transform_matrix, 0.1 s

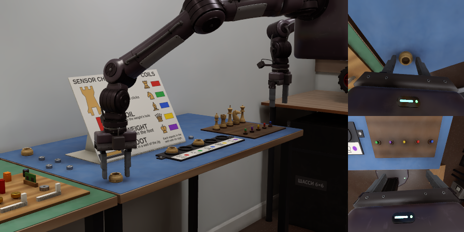R 324 -241 126, 0 0 -100, 0 -100 0, 110. L 439 596 17, 0 0 -100, -56 -83 0, 54. Base. Camera -488 1615 429, 57 -80 -18, -81 -58 0
right matrix: 1.000 0.003 0.004 0.324 0.003 -1.000 -0.003 -0.241 0.004 0.003 -1.000 0.126; gripper: 0.110
left matrix: 0.829 -0.559 -0.001 0.439 -0.559 -0.829 0.003 0.596 -0.003 -0.002 -1.000 0.017; gripper: 0.054
base: 0.000 0.000 0.000

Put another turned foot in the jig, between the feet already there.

right matrix: 1.000 0.003 0.005 0.323 0.003 -1.000 -0.002 -0.241 0.005 0.002 -1.000 0.126
left matrix: 0.829 -0.559 -0.001 0.439 -0.559 -0.829 0.002 0.596 -0.002 -0.001 -1.000 0.016; gripper: 0.014
